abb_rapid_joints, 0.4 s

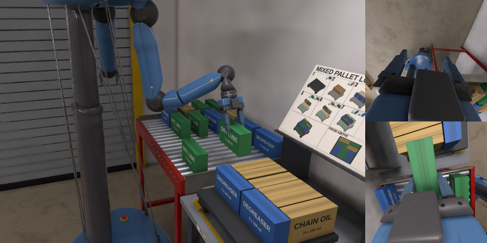R joints 40 1 119 -19 -107 58, 330 -513 221, -4 -37 -93, -97 25 -6, 55. L joints 69 21 89 0 -109 1, 252 658 184, 0 0 -100, 94 -34 0, 94. Torso joints 819. Base. Camera -542 -1395 687, 53 77 -34, 83 -56 1
T_ROB_R: MoveAbsJ [39.8,1.0,119.1,-18.8,-106.9,57.9], vmax, fine, tool0;
T_ROB_R: g_MoveTo 54.7;
T_ROB_L: MoveAbsJ [68.8,20.7,88.8,-0.1,-109.4,1.2], vmax, fine, tool0;
T_ROB_L: g_MoveTo 94.0;
Set_torso [819.0];
Set_base [0.0,0.0,0.0];

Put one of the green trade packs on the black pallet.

T_ROB_R: MoveAbsJ [56.3,-0.1,122.5,-13.6,-103.8,43.7], vmax, fine, tool0;
T_ROB_R: g_MoveTo 44.6;
T_ROB_L: MoveAbsJ [68.8,20.7,88.6,-0.1,-109.3,1.2], vmax, fine, tool0;
Set_base [0.1,0.1,0.0];
